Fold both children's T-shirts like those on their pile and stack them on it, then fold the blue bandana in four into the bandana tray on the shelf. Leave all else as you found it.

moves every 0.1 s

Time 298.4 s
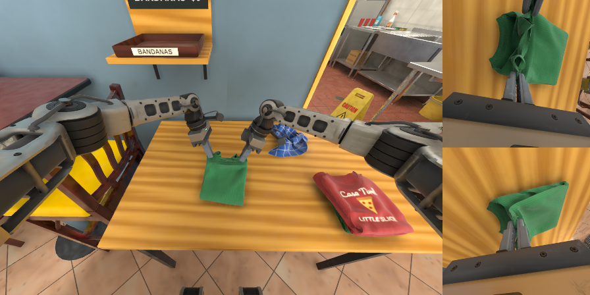C545 R518612347464592486490482402006e582551299 L488612351531592477484481403005e431541307 E500545

R503519508501501500500 L502519508
R502517507 L501517507501500500500
R501516506 L501516506501500500500
R501515505 L502514505
R501513504501500500500 L501513503501500500500
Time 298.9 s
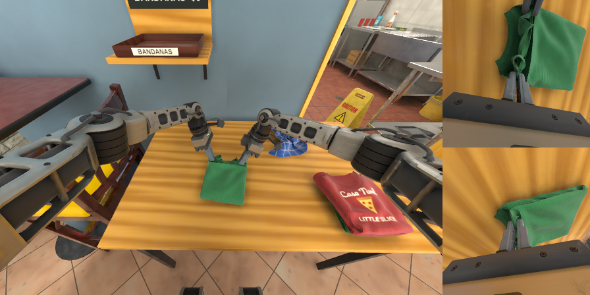C545 R518621350464592487490482402006e578555299 L489621355531592478483482403005e440548306 E500545

R501508502 L500508502
hold
R500500500
hold
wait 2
R500501502501500499500 L500500503502500500500
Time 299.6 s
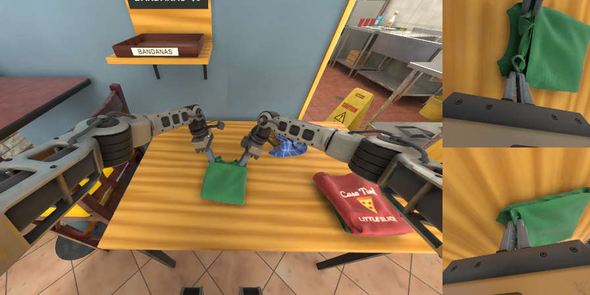C545 R519623351464592488490483402006e578556299 L489623356531593479483483403005e441549306 E500545

R501502505503500499500 L501501505503499500500
R500502506503501500500 L501502505503499499500
R500502506503501500503 L501502505503500499504
R500501505503500500500 L500501504503500500500
R501501504503500500507 L500501504503499500507
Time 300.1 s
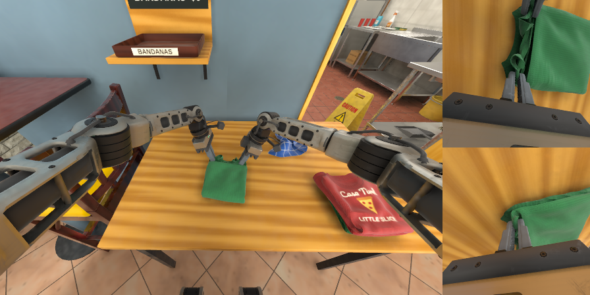C545 R519624354464593493489489401015e577556299 L489624358532594485484489402014e440549306 E500545

R501500504503501499500 L500501504
R501500503503501499505 L501501503502500499506
R501500504503500500500 L502500503503500499500
R501500504503500500500 L500499504503499500500
R501498506503501500500 L500498506503499500500
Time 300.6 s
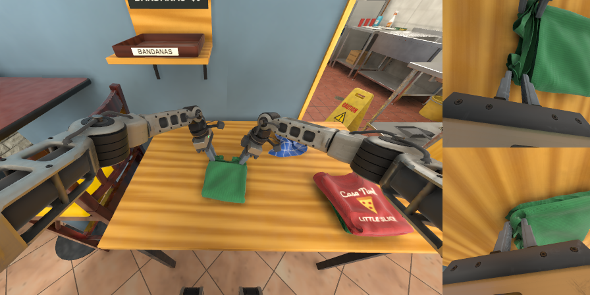C545 R519624356465594499488494401020e578555299 L489624360533594489485494401020e439549306 E500545

R501497507503501499500 L501497507504499500500
R501495507504501499500 L501495507504500499500
R501494507504501500500 L500494507504500499500
R501492505503500500500 L500492506503499499500
R500490503503500499500 L501490503503499500500
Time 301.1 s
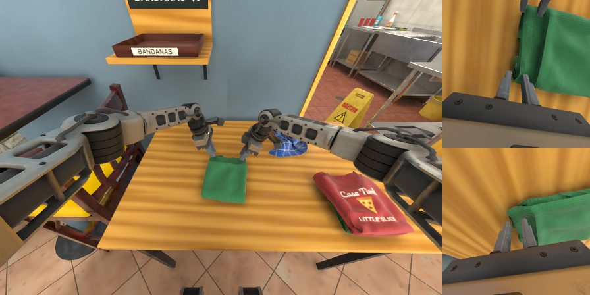C545 R520620359466594505487500401020e579554299 L490620364534594496486500401020e437547306 E500545

R499487502503501499500 L501487502503500500500
R500485501502501500500 L500485502502500500500
R500482501502500500500 L500482502502499500500
R500481501502500500500 L500481501502499499500e489484501
R500487500 L500487500
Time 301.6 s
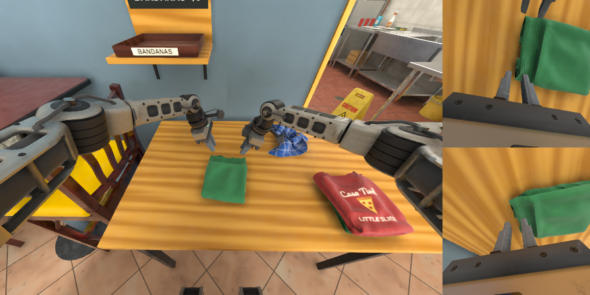C545 R520611360466594510486505401020e583550299 L490611365534594501487505401020e432540307 E500545

hold
R500500500500500500500
hold
R500499499500500500503 L500500499500500500505
R499495493 L499495493
R498489486500500500504 L497489487
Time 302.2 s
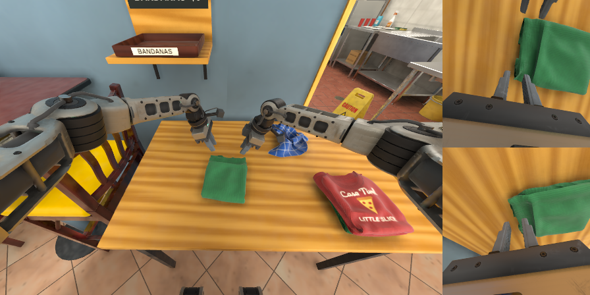C545 R519610358466594510486505401023e584549299 L490610363535594500488505401025e429539307 E500545

R497485480 L496484480
R497483477500500500505 L497482475500500500506
R497482472 L497482471
R496482468 L497482467
R495482465 L496482464
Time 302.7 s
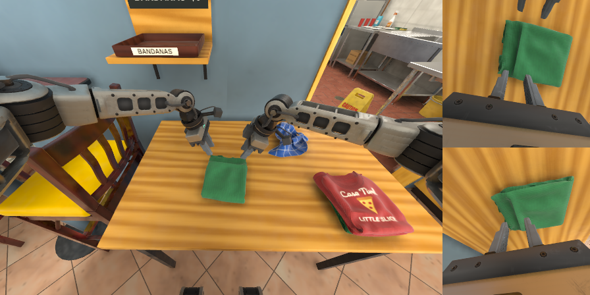C545 R518601345466594510485505401032e593545295 L488601349534594501488506401031e416530304 E500545

R494483462500500500500e515490492 L496483462500501500500
R494485460e514490492 L495485460
R495487459500500500505 L494487459500500500506
R495488460 L494488460
R495489463500500500497 L496489462500500500497
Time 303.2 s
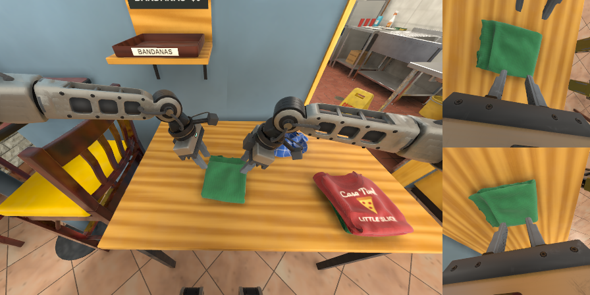C545 R515593324466594511485506401037e600541290 L485593328535594502488506401037e403522297 E500545

R496491467 L497491467
R497493473500500500500 L497493473500500500500e491490492
R499496484 L498496485
L499499495
hold
